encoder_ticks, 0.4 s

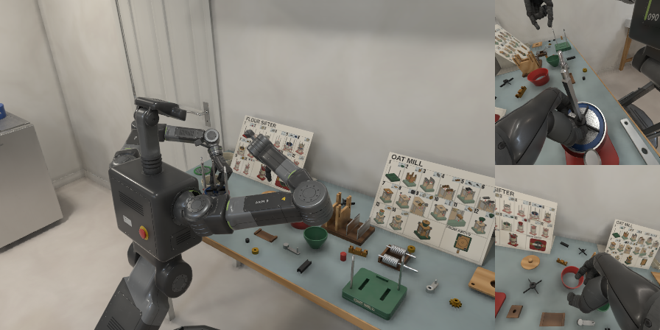R joints 117 60 -88 132 -104 80 -83, 417 -164 262, 9 33 -94, 97 -26 0, 18, tips 15 24 124, 15 70 126, 6 43 74, -10 40 66, -21 39 59. L joints 100 50 -104 99 136 -68 -40, 377 142 121, -45 -2 -89, -8 100 2, 12, tips 16 -27 125, 16 -63 126, 6 -45 63, -10 -43 56, -22 -42 51. Torso joints 262. Base. Camera -560 -1044 991, 61 64 -46, 70 -71 -6
3378,2730,1042,3555,862,2958,1102,18,15,24,124,15,70,126,6,43,74,-10,40,66,-21,39,59,3185,2614,869,3170,3599,1269,1590,12,16,-27,125,16,-63,126,6,-45,63,-10,-43,56,-22,-42,51,262,0,0,2048

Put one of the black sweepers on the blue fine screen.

3378,2730,1042,3555,862,2958,1102,18,15,24,124,15,69,125,6,44,74,-10,41,65,-21,39,59,3185,2614,869,3170,3599,1270,1590,17,16,-23,125,16,-67,126,6,-45,63,-11,-42,56,-21,-42,51,262,0,0,2048
